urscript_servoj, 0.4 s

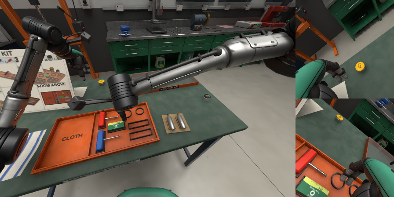R joints 122 14 -106 117 66 -69 97, 411 101 935, -1 3 -100, 97 26 0, 43, tips 15 18 124, 24 76 126, 6 76 125, -10 40 66, -21 39 60. L joints 61 38 -19 97 32 -102 31, 601 315 1012, 0 0 -100, -96 -27 0, 66, tips 15 -6 124, 24 -86 126, 6 -88 125, -10 -40 66, -21 -39 60. Torso joints 211. Base. Head 0 34. Camera 159 2 1263, 72 0 -69, 0 -100 0
servoj([2.1219, 0.2362, -1.8558, 2.0386, 1.1482, -1.2077, 1.6923]) # right
rq_move(141) # right
set_thumb([0.015, 0.018, 0.124]) # right
set_index([0.024, 0.076, 0.126]) # right
set_middle([0.006, 0.076, 0.125]) # right
set_ring([-0.010, 0.040, 0.066]) # right
set_little([-0.021, 0.039, 0.060]) # right
servoj([1.0626, 0.6599, -0.3349, 1.6972, 0.5542, -1.7806, 0.5381]) # left
rq_move(79) # left
set_thumb([0.015, -0.006, 0.124]) # left
set_index([0.024, -0.086, 0.126]) # left
set_middle([0.006, -0.088, 0.125]) # left
set_ring([-0.010, -0.040, 0.066]) # left
set_little([-0.021, -0.039, 0.060]) # left
set_torso([0.211])
set_base([0.000, 0.000, 0.0000])
set_head([0.0010, 0.5994])

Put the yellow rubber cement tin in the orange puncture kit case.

servoj([2.1604, 0.6340, -1.9636, 2.1750, 1.1326, -1.0144, 1.3440]) # right
set_index([0.024, 0.076, 0.125]) # right
servoj([1.2013, 0.4944, -0.4593, 1.2080, 0.4176, -1.4864, 0.4918]) # left
rq_move(123) # left
set_thumb([0.015, -0.014, 0.125]) # left
set_index([0.024, -0.081, 0.125]) # left
set_middle([0.006, -0.081, 0.125]) # left
set_little([-0.021, -0.039, 0.059]) # left
set_base([0.000, 0.000, 0.0002])
set_head([0.0012, 0.5978])
